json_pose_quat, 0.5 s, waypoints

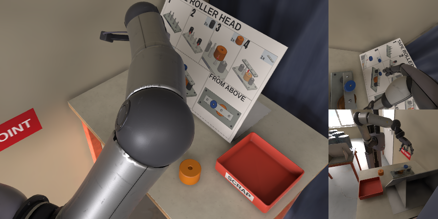R 526 -158 233, 0 0 -100, 100 0 0, 81, tips 13 -11 103, 20 89 104, 5 89 105, -8 34 55. Base. Camera -60 -356 747, 64 19 -75, 28 -96 0
{"arm": {"position": [0.526, -0.158, 0.233], "rotation": [0.001, -0.706, -0.708, 0.001], "gripper": 0.081, "thumb": [0.013, -0.011, 0.103], "index": [0.020, 0.089, 0.104], "middle": [0.005, 0.089, 0.105], "ring": [-0.008, 0.034, 0.055]}, "base": [0.000, 0.000, 0.000]}

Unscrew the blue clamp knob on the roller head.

{"arm": {"position": [0.530, -0.151, 0.200], "rotation": [0.001, -0.773, -0.635, 0.001], "gripper": 0.056, "thumb": [0.013, 0.005, 0.105], "index": [0.020, 0.075, 0.105], "middle": [0.005, 0.073, 0.105]}}
